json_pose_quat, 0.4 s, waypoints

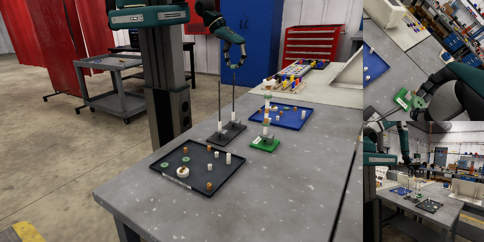R 36 498 288, 1 0 -100, -3 100 0, 21, tips 14 28 124, 21 64 126, 4 65 126. Base. Camera 854 904 473, -69 -59 -42, -62 78 -8
{"arm": {"position": [0.036, 0.498, 0.288], "rotation": [0.003, -0.014, 1.000, 0.001], "gripper": 0.021, "thumb": [0.014, 0.028, 0.124], "index": [0.021, 0.064, 0.126], "middle": [0.004, 0.065, 0.126]}, "base": [0.000, 0.000, 0.000]}

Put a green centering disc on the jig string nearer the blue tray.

{"arm": {"position": [0.017, 0.490, 0.277], "rotation": [0.003, -0.029, 1.000, 0.002], "gripper": 0.006, "thumb": [0.015, 0.036, 0.123], "index": [0.021, 0.060, 0.124], "middle": [0.004, 0.062, 0.125]}}
